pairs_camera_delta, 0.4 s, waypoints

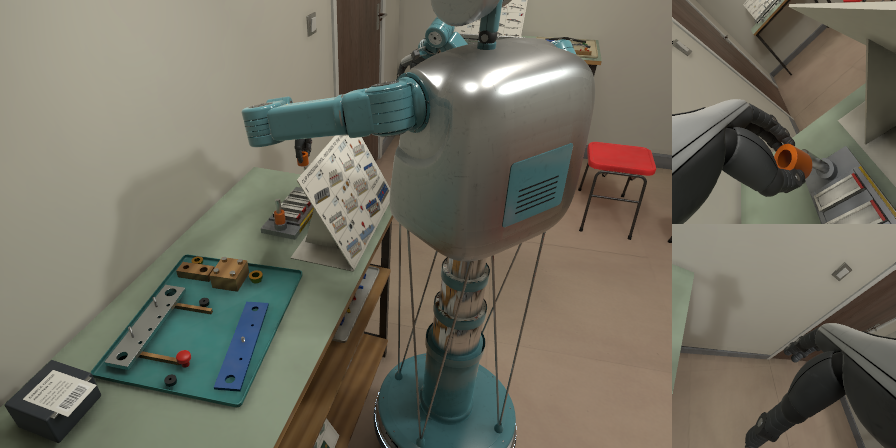R 238 -436 1624, 3 82 57, -50 -48 72, 96, tips 15 -12 123, 21 106 124, 4 106 125. L -105 -218 1605, 4 82 57, -27 56 -78, 28, tips 15 -25 124, 24 -67 125, 7 -69 126. Base. Camera 898, -3 -82 -57

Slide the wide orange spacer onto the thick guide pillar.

R: position x=+0 y=+0 z=+0 rotation rx=-0.1 ry=+0.1 rz=-0.1 | L: position x=+10 y=-14 z=+20 rotation rx=+0.5 ry=+4.1 rz=+3.0 grip=-14 thumb thumb_x=+1 thumb_y=-14 thumb_z=-4 index index_x=-1 index_y=+6 index_z=-2 middle middle_x=+0 middle_y=+8 middle_z=-2 | base forward=+0 left=-1 turn_left=+0.0
